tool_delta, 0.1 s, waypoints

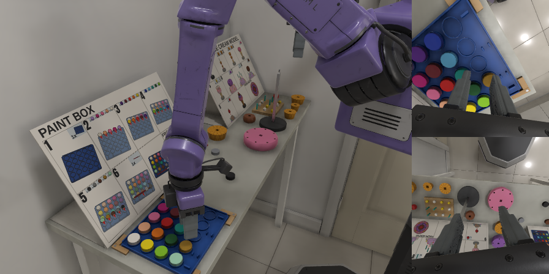R 291 246 969, 0 100 0, -23 0 -97, 60. L -41 505 480, 0 100 0, 29 0 -96, 34. Base. Camera 1335, 0 50 87, 100 0 0

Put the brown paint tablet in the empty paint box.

R500500501500501502500 L520433496499500500500 B501500500
